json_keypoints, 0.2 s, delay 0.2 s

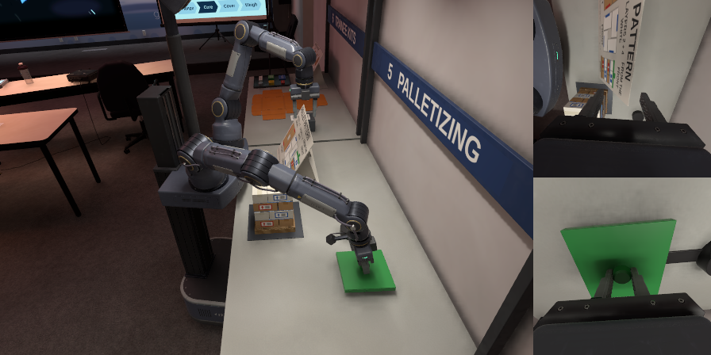R 665 -422 49, 21 4 -98, -18 98 0, 31. L 435 75 362, 0 0 -100, 98 18 0, 66. Base. Camera 530 -1178 919, -18 80 -57, 98 17 -7
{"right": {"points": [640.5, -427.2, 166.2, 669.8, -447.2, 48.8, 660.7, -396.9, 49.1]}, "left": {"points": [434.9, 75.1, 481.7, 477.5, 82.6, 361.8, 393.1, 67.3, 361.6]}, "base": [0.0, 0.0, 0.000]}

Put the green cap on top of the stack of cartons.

{"right": {"points": [635.6, -423.7, 195.1, 664.0, -438.7, 77.7, 656.7, -398.5, 77.9]}, "base": [0.0, 0.1, 0.000]}
